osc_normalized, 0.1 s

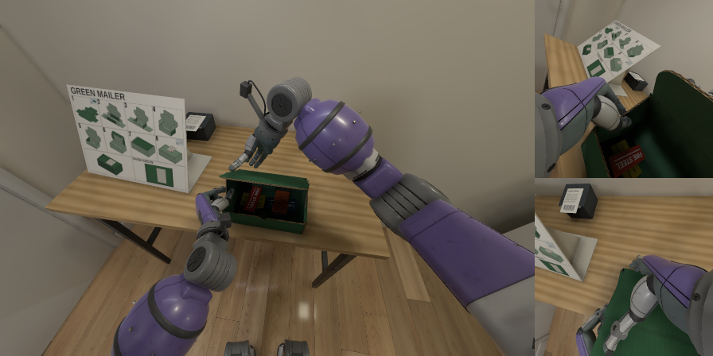R 498 75 959, -43 61 -66, 77 -13 -63, 96, tips 15 -31 110, 21 126 109, 4 127 111, -12 128 107. L 460 111 902, 83 -41 -39, -44 -90 0, 0, tips 16 -39 124, 17 -52 126, 6 -45 63, -10 -43 55. Base. Head 0 50. Camera 163 0 1309, 64 0 -76, 0 -100 0

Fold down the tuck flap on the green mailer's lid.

[-0.016, 0.002, -0.015, 0.000, 0.000, 0.000, -1.00, 0.000, -0.008, -0.007, -0.001, 0.008, 0.004, 0.000, 0.000, 0.000, 0.000, 0.000, 0.000, 0.000, 0.000, 0.000, 0.000, 0.000, 0.000, 1.00, 0.000, 0.000, 0.000, 0.000, 0.000, 0.000, 0.000, 0.000, 0.000, 0.000, 0.000, 0.000, 0.000, 0.000, 0.000, 0.000, 0.000]
